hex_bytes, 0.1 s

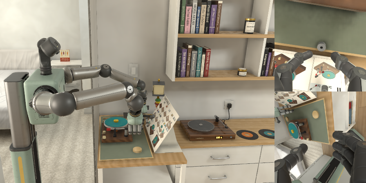R -2 618 1277, -1 79 61, 1 61 -79, 50, tips 0 -35 145, 23 33 147, 0 33 147, -23 33 146. L 53 883 1894, 1 100 -5, -18 5 98, 36, tips 0 31 145, 23 -103 129, 0 -23 147, -23 -102 129. Base. Camera 954, 1 32 95, 100 -2 0

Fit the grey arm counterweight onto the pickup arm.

8008008008008008009A28008008008008008008008008008008008007FC7FC803800800800CF88007DF801800800800800800800800800800800800800
